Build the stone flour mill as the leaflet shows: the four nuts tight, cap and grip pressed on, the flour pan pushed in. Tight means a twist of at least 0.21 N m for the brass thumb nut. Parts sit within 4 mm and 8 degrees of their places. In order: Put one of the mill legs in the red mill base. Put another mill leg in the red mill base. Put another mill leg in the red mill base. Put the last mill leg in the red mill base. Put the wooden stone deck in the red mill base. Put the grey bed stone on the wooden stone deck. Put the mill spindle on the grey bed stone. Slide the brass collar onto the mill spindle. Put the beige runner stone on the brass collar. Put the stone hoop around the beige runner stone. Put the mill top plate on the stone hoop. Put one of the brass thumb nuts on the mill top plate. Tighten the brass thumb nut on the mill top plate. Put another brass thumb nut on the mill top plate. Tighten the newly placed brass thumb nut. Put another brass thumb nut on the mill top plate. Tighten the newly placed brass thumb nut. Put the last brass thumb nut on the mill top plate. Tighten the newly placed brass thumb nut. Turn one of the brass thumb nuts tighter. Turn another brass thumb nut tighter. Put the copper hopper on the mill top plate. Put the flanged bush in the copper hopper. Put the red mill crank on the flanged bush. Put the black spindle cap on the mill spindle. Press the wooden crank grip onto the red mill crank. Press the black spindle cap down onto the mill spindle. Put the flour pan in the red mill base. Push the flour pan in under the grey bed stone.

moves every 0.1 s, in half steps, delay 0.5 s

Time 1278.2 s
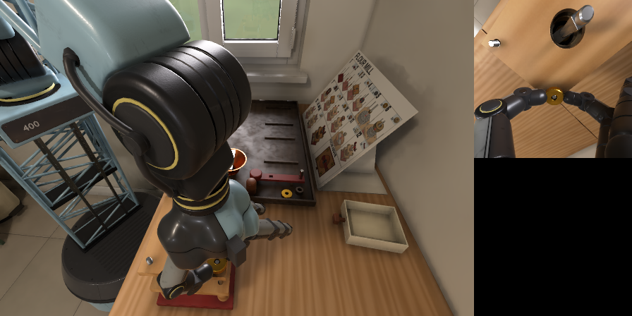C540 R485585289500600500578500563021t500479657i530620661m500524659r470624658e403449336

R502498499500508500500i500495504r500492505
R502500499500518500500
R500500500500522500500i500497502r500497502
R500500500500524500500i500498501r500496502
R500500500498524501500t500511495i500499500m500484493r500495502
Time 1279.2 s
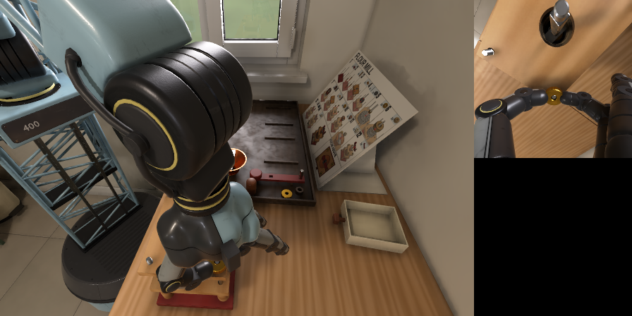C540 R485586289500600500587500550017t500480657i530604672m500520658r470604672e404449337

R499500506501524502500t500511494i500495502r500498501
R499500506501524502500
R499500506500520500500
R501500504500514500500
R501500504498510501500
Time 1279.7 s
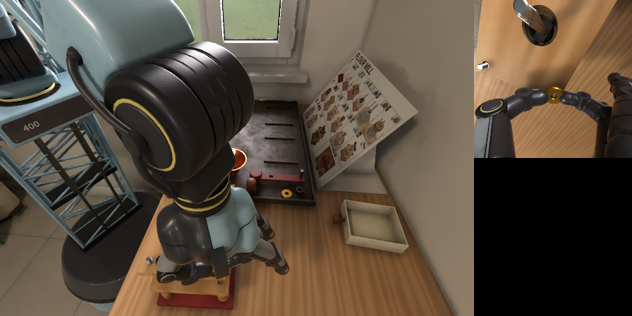C540 R485585288500600500596500529016t500481657i530599674m500520658r470596676e406449339

R501500504498510501500
R501500504500508500500
R501500504500508500500
R501500504500510500500
R502500506500510500500
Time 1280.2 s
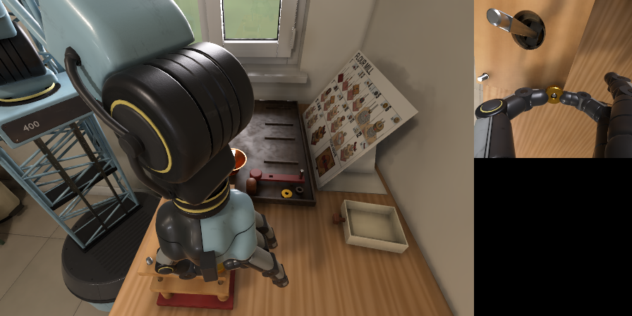C540 R485585288500600501599500513016t500481657i530595676m500520658r470595676e407449341

R501500504500510500500
R501500504498508501500
R501500504498508501500
R501500504500508500500
R501500504500510500500
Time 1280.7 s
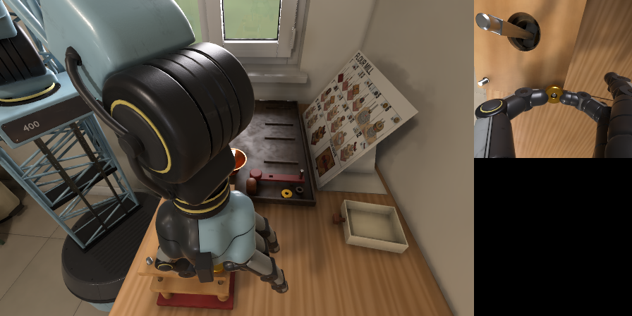C540 R485585288500600500600500506016t500481657i530595676m500520658r470595676e408449341

R501500504500510500500
R501500504498510501500
R503500503500510500500
R503500503500510500500
R501500504500510500500
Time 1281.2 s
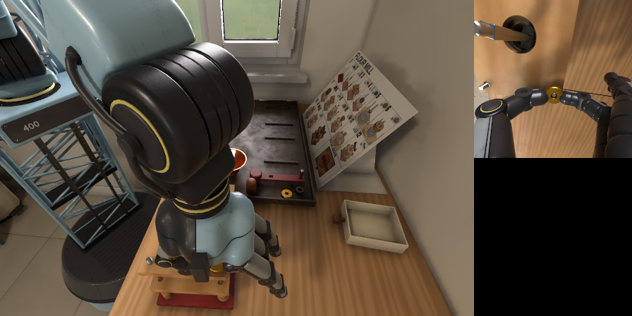C540 R485585288500600500600500499016t500481657i530595676m500520658r470595676e408449342

R502500506498514501500
R502500506498520501500
R502500509500524500500
R502500509500524500500
R503500507500524500500
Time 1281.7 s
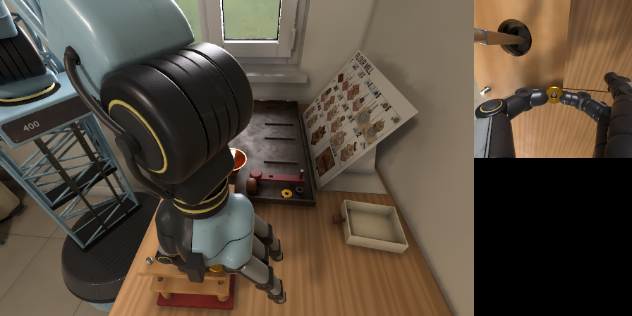C540 R485585288500600500600500491016t500481657i530595676m500520658r470595676e409448343

R503500507500524500500
R505500506500524500500
R505500506498524501500
R505500506500518503500
hold
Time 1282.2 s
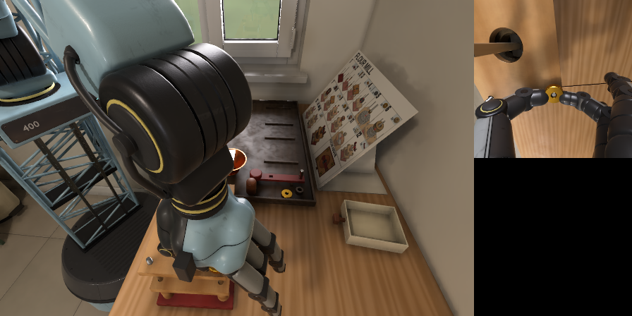C540 R485586288500600500596500473015t500481657i530595676m500519658r470595676e410448344

hold
R500500500500500500500
hold
R501500502
hold
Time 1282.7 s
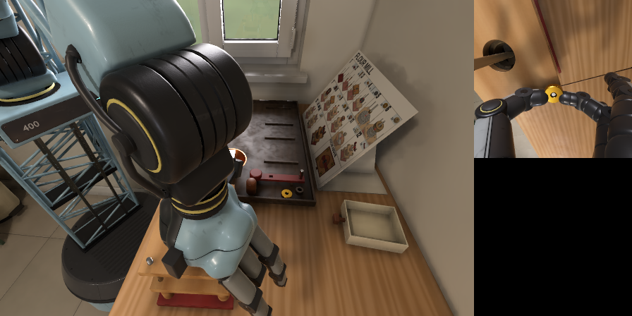C540 R485586288500600501590501456015t500481657i530595676m500519658r470595676e412448346

R500500500
hold
hold
hold
hold
hold
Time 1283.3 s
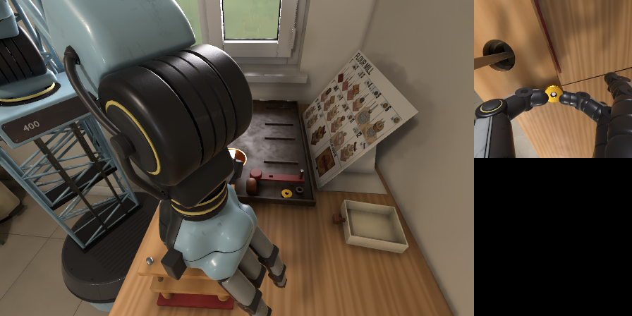C540 R484586288500600501590500456014t500481657i530595676m500519658r470595676e412448346

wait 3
Rt500507497m500489495
R504500505t500502499m500497499
R506500508t500499500m500500501
Rm500501500
Rt500500499
Rt500500499m500501499
Rt500497500i500502499m500503500r500502499
Rt500491500i500513493m500507500r500513493
Rt500487501i500517491m500508501r500517491
Rt500491500i500517490m500506501r500518489
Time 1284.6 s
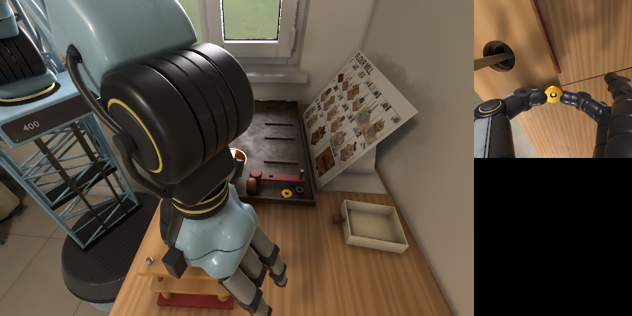C540 R485585288500600501590501456018t500479657i530595676m500520659r470595676e412448346

Rt500496500i500515490r500514490
Rt500499501i500513490r500510492
Ri500510492r500510492
hold
hold
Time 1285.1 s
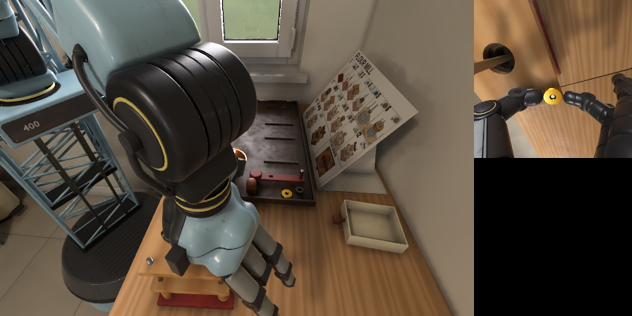C540 R485585289500600501590501456034t500470657i530608669m500528659r470609669e412448346

Rr500501499
Ri500501499
hold
Rr500502498
hold
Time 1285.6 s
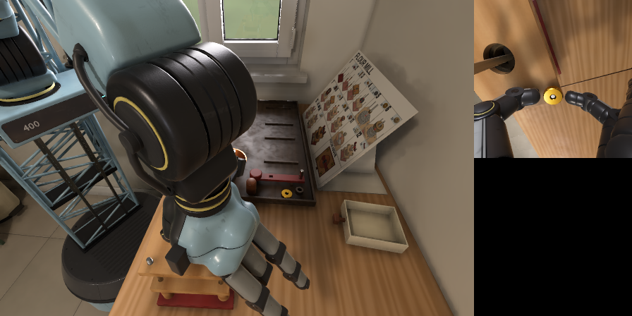C540 R485585289500600501590501456039t500468658i530624658m500530660r470624657e412448346

hold
R500500500499500498500
R500500500496496498500
R500502500497480500500
R497502500500460500500
R497502497500436500500
R497502497500418500500
R500502500500408500500
R500502500502408499500
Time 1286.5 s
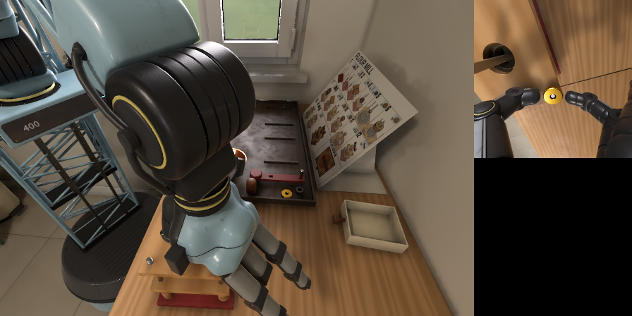C540 R485585289500600500590500457039t500468658i530624657m500530660r470623659e412448347

R499502498502424499500
R500500497502444499500
R502500499500470500500
hold
hold
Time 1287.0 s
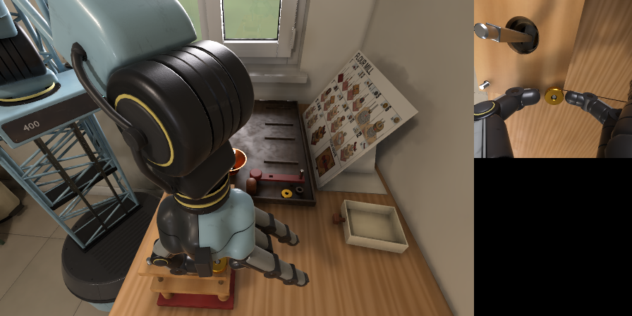C540 R485585289500600499599500513039t500468658i530624657m500530660r470623659e408448342

R500502503t500502500m500499501r500502498
Rt500506500m500496501
R501502504t500505500
R503502503t500505500m500495500
Rm500495500
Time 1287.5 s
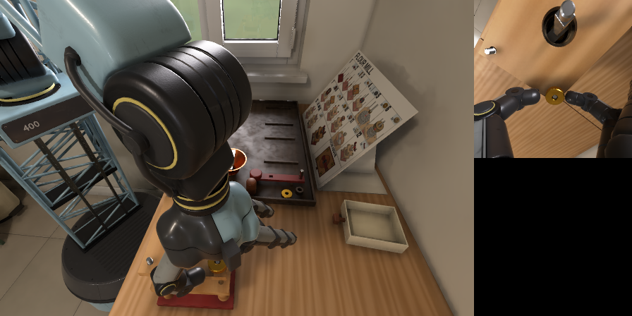C540 R485585288500600500585500553039t500468658i530624657m500530660r470623659e404449337

Rt500503500m500495500
Rm500495500
Rt500503500m500495500
Rt500504500m500495500
Rm500494500
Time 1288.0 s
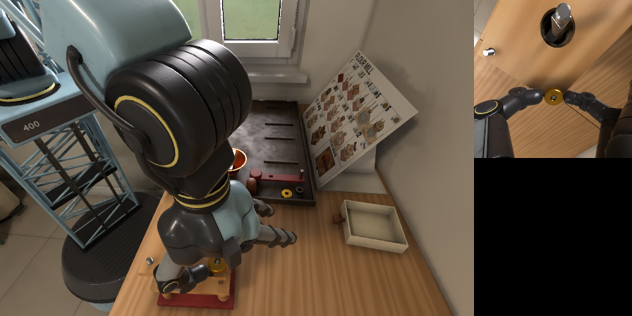C540 R485585289500600500585500553031t500472658i530624657m500526660r470622659e404449337

Rt500504499
Rt500504499m500494499
Rt500504499m500499499
Rm500499499
Rt500504500
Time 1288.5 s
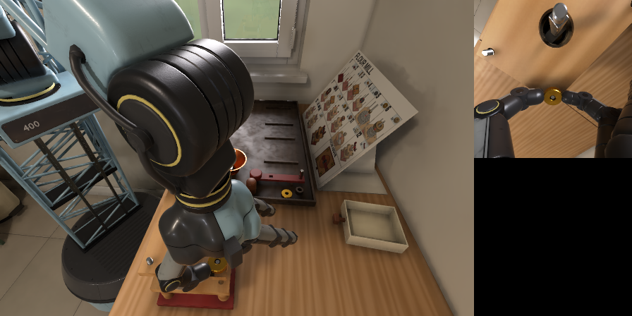C540 R485585289500600500585500553025t500474658i530624657m500523661r470622659e404449337

Rt500504500m500499500
Rt500504500m500499500
hold
Rm500499500
Rt500504499
Rt500499499m500499499
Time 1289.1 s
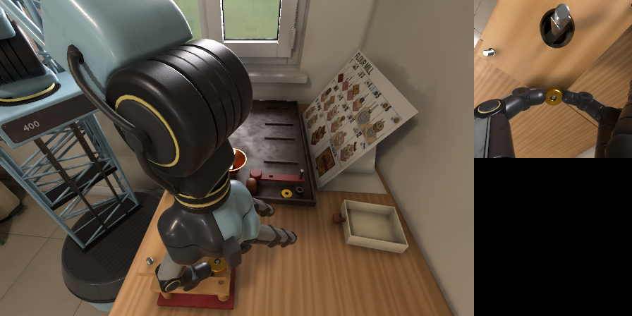C540 R485585289500600500585500553023t500477658i530624657m500523660r470622659e404449337

Rt500505497i500497503m500489495r500501499
Rt500512493i500493506m500478489r500498502
Rt500517490i500493506m500472484r500494505
Ri500492506m500476487r500492507
Rt500516492i500492506r500491506
Ri500492506r500493505
Ri500492505r500493505
Ri500492505r500492505
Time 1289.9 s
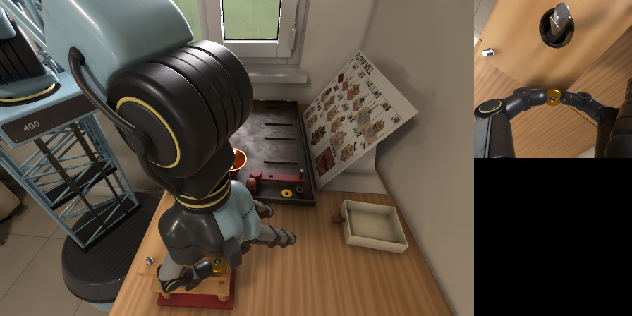C540 R485586289500600500585500553017t500479657i530621660m500519658r470620661e404449337

Rt500516491i500492505m500476488r500495503
Ri500492505r500499500
Ri500492504r500498501
hold
Rm500476487r500495503
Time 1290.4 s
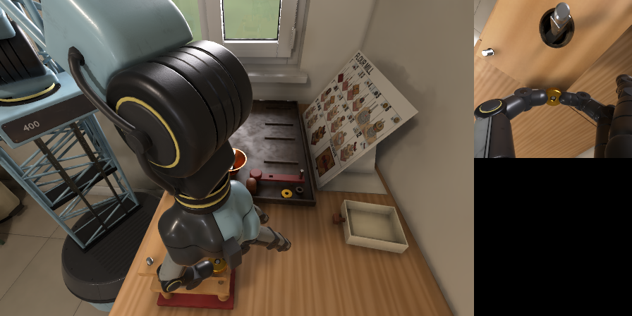C540 R485586289500600500585500553016t500480657i530609669m500519657r470609670e404449337

Ri500496501
hold
R500500500500502500500
R500500500500508500500
R500500500500512500500
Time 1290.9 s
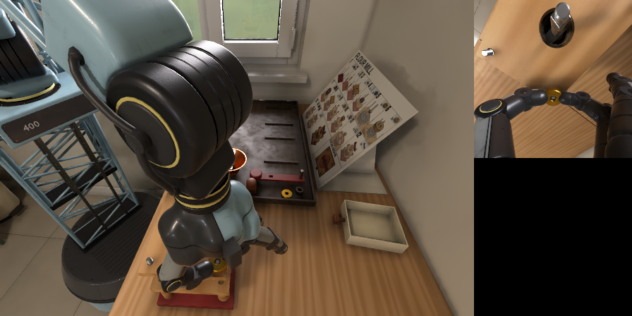C540 R485586289501600500585500553015t500480657i530598675m500519658r470603673e404449337

R500498500500514500500
R500498500500514500500
R502500499500516500500
R502500499500514500500
R500500500500510500500
R501500502500508500500
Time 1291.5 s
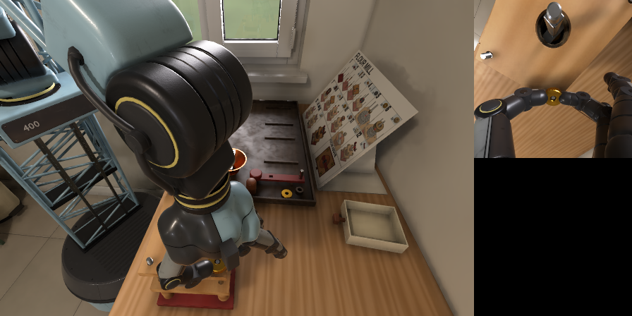C540 R485586289501600500588500548015t500480657i530594676m500519658r470600675e404449338

R501500502500506500500
R501500502500506500500
hold
R500500503500506500500
R500500503500510500500
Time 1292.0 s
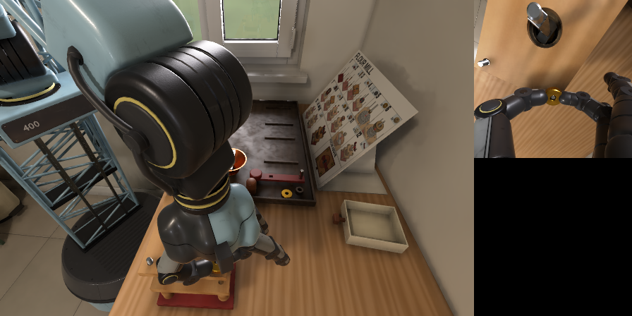C540 R485586289501600500592499538015t500480657i530594676m500519658r470600675e405449339

R501500502500514500500
R501500502498516501500
R500500500498516501500
R500500500500516500500
R500500500501516502500
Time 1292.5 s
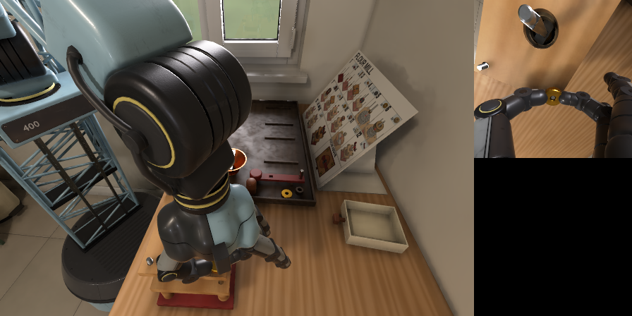C540 R485586289501600500594499534015t500480657i530594676m500518658r470600675e405448339

R501500502501516502500
R501500502500514500500
R501500502500510500500
R501500502500506500500
R500500500500506500500
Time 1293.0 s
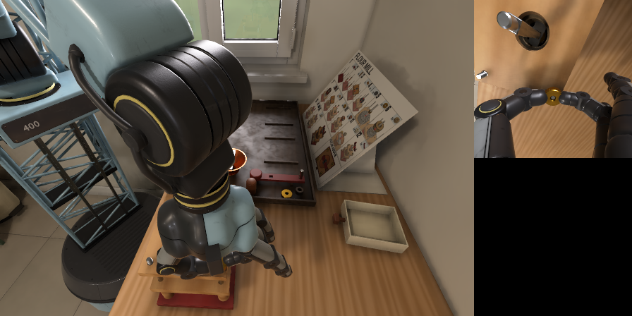C540 R485585289501600500598499521016t500480657i530594676m500519658r470600675e406448341

hold
R500498500500506500500
R501500502500508500500
R501500502498510501500
R501500502498514501500
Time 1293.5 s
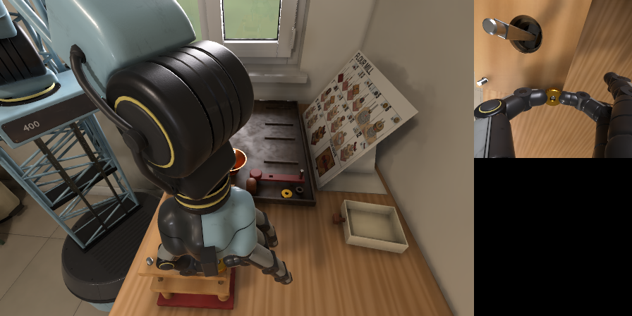C540 R485586289501600500599499512016t500479657i530594676m500518658r470600675e407448341

R501500502500516500500
R501498502500512500500
R501500502500506500500
hold
R500500500500500500500
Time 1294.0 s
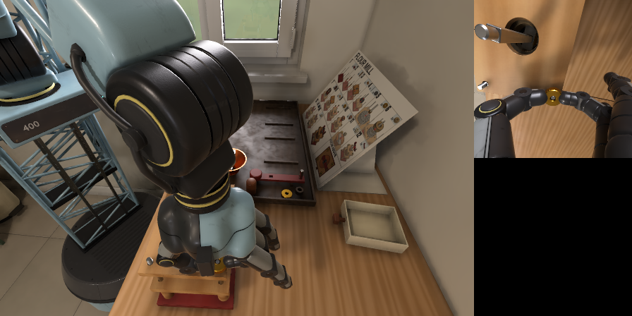C540 R485585289501600499600500506016t500479657i530594676m500518658r470600675e408448342

Rt500518491
hold
hold
Rt500517491
hold
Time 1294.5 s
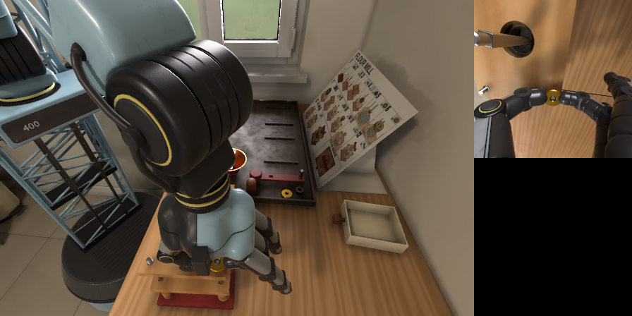C540 R485585289501600500600499499016t500479657i530594676m500519658r470600675e408448343

hold
hold
R500500500500504500500
R500500500500508500500
R501500502500510500500
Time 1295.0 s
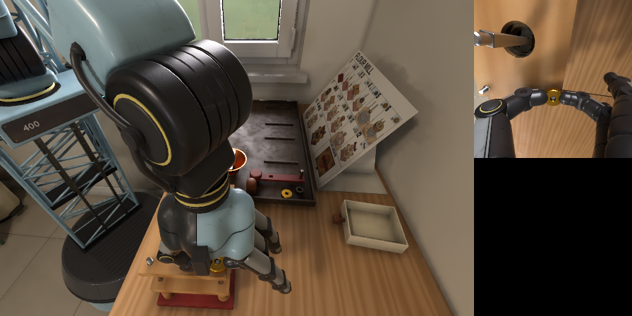C540 R485585289501600500600499500015t500480657i530594676m500519658r470600675e408448343

R503500500500510500500
R503500500500510500500
R502500499500510500500
R500500500501510502500
R500500500501510502500
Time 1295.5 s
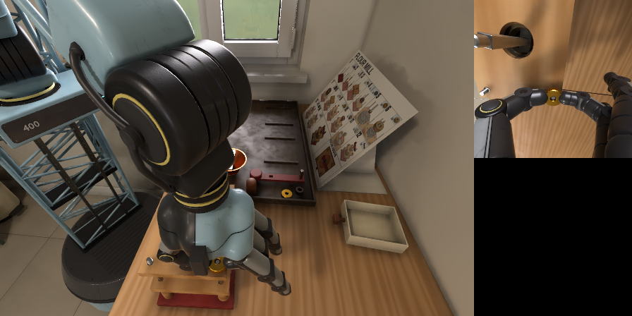C540 R485585289501600500600499496016t500480657i530594676m500519658r470600675e408448343

hold
hold
hold
R500500500500506500500
R500500500500510500500
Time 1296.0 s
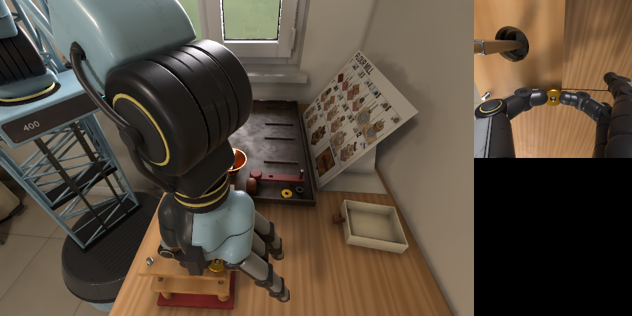C540 R485585289501600500599499488015t500480657i530594676m500519658r470600675e409448344

R500500500500512500500
R501500502500510500500
R501500502498512501500
R502500499498512501500
hold
R500500500500500500500
